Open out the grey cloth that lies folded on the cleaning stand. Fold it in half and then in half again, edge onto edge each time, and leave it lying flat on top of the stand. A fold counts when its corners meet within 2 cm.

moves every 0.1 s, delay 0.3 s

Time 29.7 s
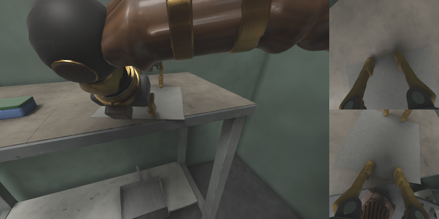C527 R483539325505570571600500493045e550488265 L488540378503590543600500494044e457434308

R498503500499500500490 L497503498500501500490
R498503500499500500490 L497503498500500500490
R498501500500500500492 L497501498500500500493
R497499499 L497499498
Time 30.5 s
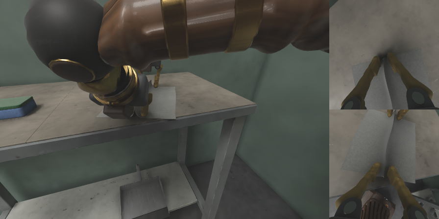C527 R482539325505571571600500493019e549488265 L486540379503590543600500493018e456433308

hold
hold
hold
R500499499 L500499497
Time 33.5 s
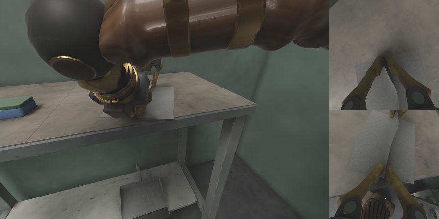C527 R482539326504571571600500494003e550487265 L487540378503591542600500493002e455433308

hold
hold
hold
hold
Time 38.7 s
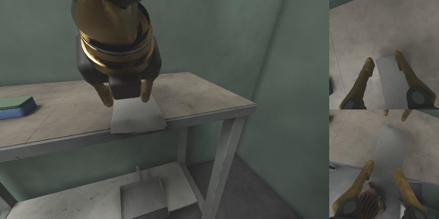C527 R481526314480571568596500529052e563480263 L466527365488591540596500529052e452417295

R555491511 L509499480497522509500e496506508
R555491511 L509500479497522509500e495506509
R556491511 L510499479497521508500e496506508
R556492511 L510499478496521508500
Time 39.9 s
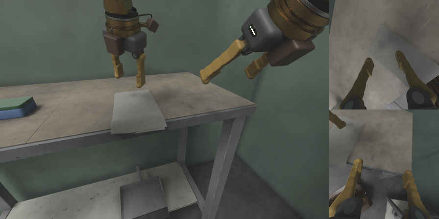C527 R535519325480571568596500529100e602475240 L475526346490592539586528458056e454412288

L510500472497522509500
L509500472497522509500
L509500472496522509500
R498499498 L509500471496521508500e500506510
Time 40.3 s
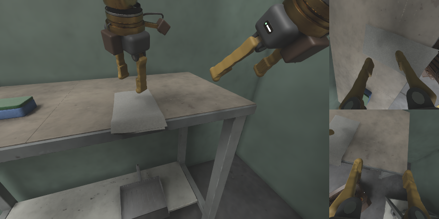C527 R538518326480571568596500529100e605474238 L478526338490592538570533437056e455410285

L509500471496521508500e501507510
L509501471498521508500e506506507
L510503471501518509500
L510508470506514509500
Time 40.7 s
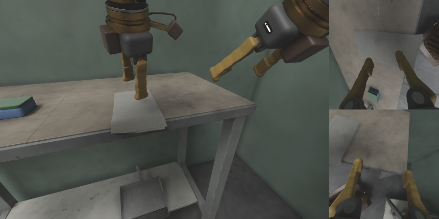C527 R538518326480571568596500529100e605474238 L482526329490593537549537421056e456408282

L508520469512508509500e566519484
L507530469516504507500e567532497
L505527477513501504500e547532510
L503516487e524523514
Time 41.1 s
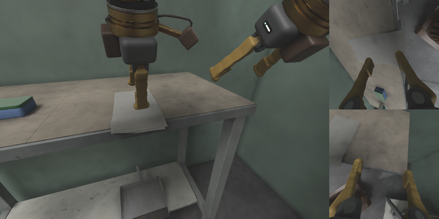C527 R538518326480571568596500529100e605474238 L485528318487589543526545415056e468408274

hold
hold
hold
hold
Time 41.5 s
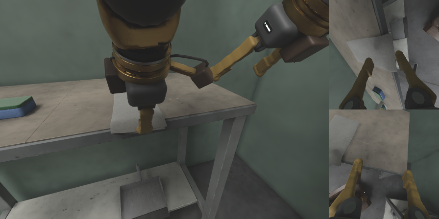C528 R538518326480571568596500529100e605474238 L487535313484583553524556420056e479415274

hold
hold
R498500498 L498500498
hold
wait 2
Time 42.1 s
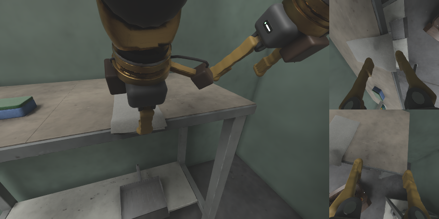C527 R538518326480571568596500529100e605474238 L487535313485583553524555420056e479415274

hold
L498512498505500502500e514521519
L498523499508500503500e521534529
L498526503e516539538
L497520508504500501500e502532538
L495511511e493520532
L494504512
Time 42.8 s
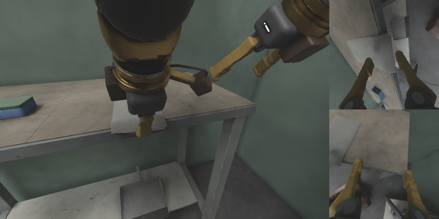C527 R538518326480571568596500529100e605474238 L487538313483581556523559422056e482419278

L496497508
L498491504
L498488501
L498487501
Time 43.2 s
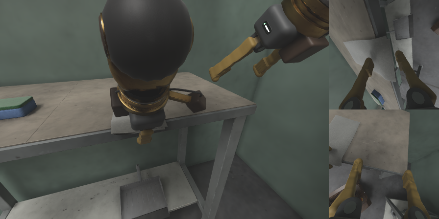C527 R538518326480571568596500529100e605474238 L485544317482579559522562424056e481425287

L498487502
L498489502500500500481
L499494498
L500500494501500500463
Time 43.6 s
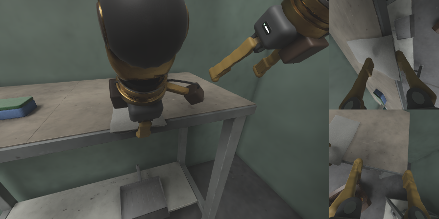C527 R538518326480571568596500529100e605474238 L485540318483579559522562425056e479422286

L501505490
L502508489
L502508490
L501507492
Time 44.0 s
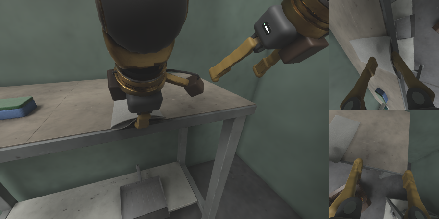C527 R538518326480571568596500529100e605474238 L485538318483578559522562425021e478421284

L501505494
hold
hold
L499500498500500500480
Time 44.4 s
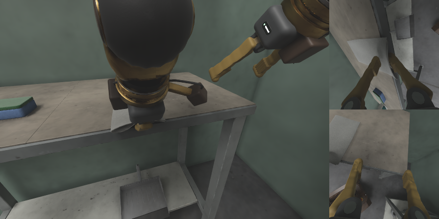C527 R538518326480571568596500529100e605474238 L486540316482578560522562425019e481423285

hold
hold
hold
hold
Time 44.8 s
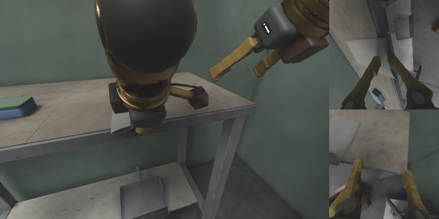C527 R538518326480571568596500529100e605474238 L486541315483578560522562425011e482423285

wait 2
L497486501492500498500
L496472505485499496500
L494462512480499494500e430466506
L494462518479500493500e422477514
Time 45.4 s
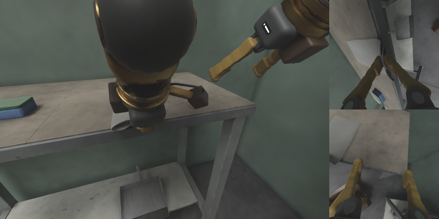C527 R538518326480571568596500529100e605474238 L486541315483578560522562425003e481423285

L492467525479500493500e417494528
L491472531479501493500e416512538
L488478536479501493500e421528545
L486484538479501494500e432540546
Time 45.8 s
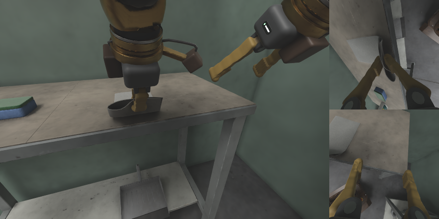C527 R538518326480571568596500529100e605474238 L485531319486589544526546415002e462412284

L485490540480500494500
L485496541480500494500
L485501541480500494500
L485506541480501494500
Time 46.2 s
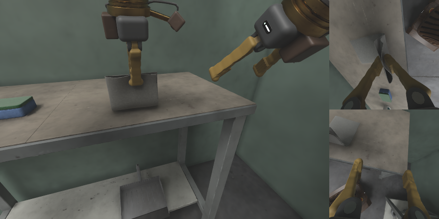C527 R538518326480571568596500529100e605474238 L482522331494598521528522407002e433415294

L485513539480501494500
L486519536480500493500
L487525530480500493500
L489529525480500493500
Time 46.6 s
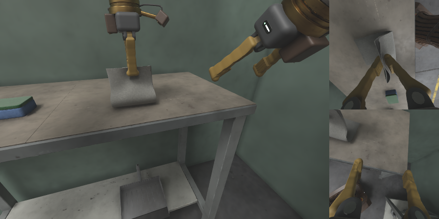C527 R538518326480571568596500529100e605474238 L477523347502600494529494404002e420433308

L492533517479500494500
L494533510480500494500
L496525503486500496500
L498513499493500497500
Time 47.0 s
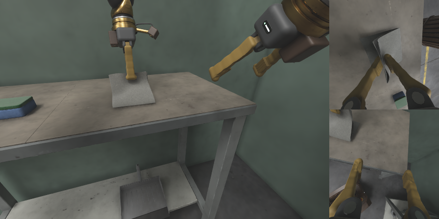C527 R538518326480571568596500529100e605474238 L473531358509595470527468409002e424450317

hold
hold
hold
hold
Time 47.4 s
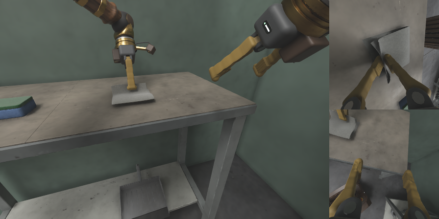C528 R538518326480571568596500529100e605474238 L472539360513588455525453415002e429460320

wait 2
L498498498
hold
L499498497
hold
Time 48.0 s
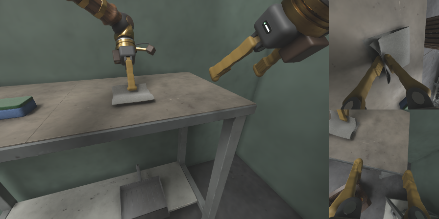C527 R538518326480571568596500529100e605474238 L472539360514588455525453415002e429460320

hold
hold
L498496496500500500515
L498494495501500501533
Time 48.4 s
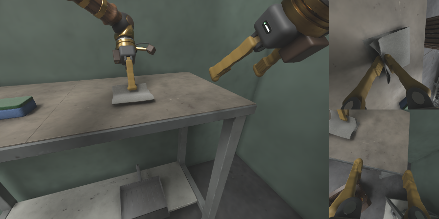C527 R538518326480571568596500529100e605474238 L472539360514588455525453415002e429460320

L498492496505500502500
L498492499510499503524
L497491501513499504500
L498489501514500504540
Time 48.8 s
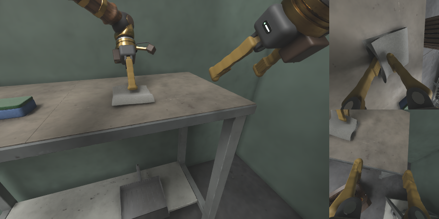C528 R538518326480571568596500529100e605474238 L473538360514588455525453415023e429460320

L498484500517500505540e502484496
L499479500519500506540
L499474498521500506524
L500471496521500506500
